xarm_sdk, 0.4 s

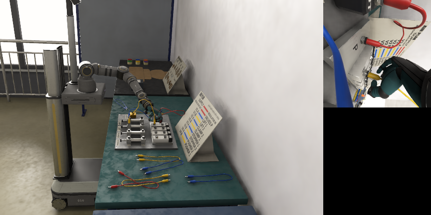R 536 -409 78, -18 -85 -50, 94 -29 17, 13, tips 14 22 90, 15 57 92, 5 36 62. Base. Camera 387 -1957 832, 11 92 -39, 99 -10 6
arm.set_servo_cartesian([535.7, -409.0, 78.2, 161.4, 58.4, 56.8])
arm.set_gripper_position(135)
arm.move_thumb(13.8, 21.6, 90.1)
arm.move_index(14.6, 57.5, 91.9)
arm.move_middle(5.1, 36.4, 62.1)
base.move(0.0, 0.0, 0.0)

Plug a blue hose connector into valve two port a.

arm.set_servo_cartesian([543.8, -371.6, 142.0, 165.7, 51.8, 58.8])
arm.set_gripper_position(138)
arm.move_thumb(13.9, 21.0, 90.3)
arm.move_index(14.3, 57.8, 91.3)
arm.move_middle(5.1, 36.5, 61.7)
